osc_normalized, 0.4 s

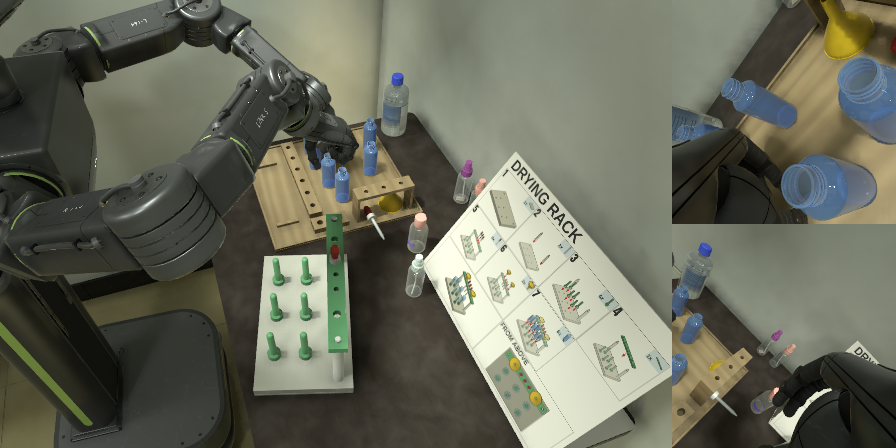R 535 -88 266, 0 0 -100, 99 16 0, 33, tips 13 17 105, 20 62 105, 5 62 105, -9 34 55, -18 33 50. L 593 160 41, -27 15 -95, -96 -10 26, 6, tips 13 -26 105, 13 -53 105, 5 -37 63, -9 -33 56, -18 -33 50. Base. Camera 383 -762 875, 15 65 -75, 97 -24 -1

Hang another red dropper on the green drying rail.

[0.002, 0.015, 0.008, -0.004, 0.003, 0.009, 0.20, 0.000, 0.000, 0.000, 0.000, 0.000, 0.000, 0.000, 0.000, 0.000, 0.000, 0.000, 0.000, 0.000, 0.000, 0.000, -0.002, -0.002, -0.016, 0.000, 0.000, 0.000, 0.85, 0.000, 0.000, 0.000, 0.000, 0.000, 0.000, 0.000, 0.000, 0.000, 0.000, 0.000, 0.000, 0.000, 0.000, 0.000, 0.000, 0.000, 0.000]
